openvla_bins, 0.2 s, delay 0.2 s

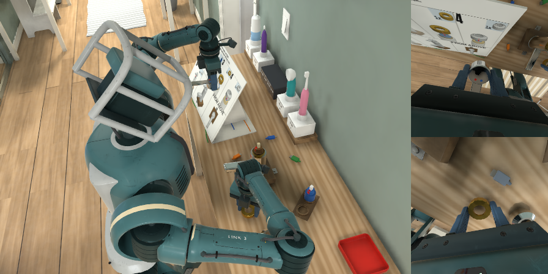R 142 241 1201, 8 69 72, 89 28 -37, 48. L 25 -196 1307, 8 69 72, 22 69 -69, 44. Base. Camera 1062, -9 -70 -71

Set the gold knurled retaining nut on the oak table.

128 129 129 128 128 128 88 128 128 128 128 128 128 79 128 128 128
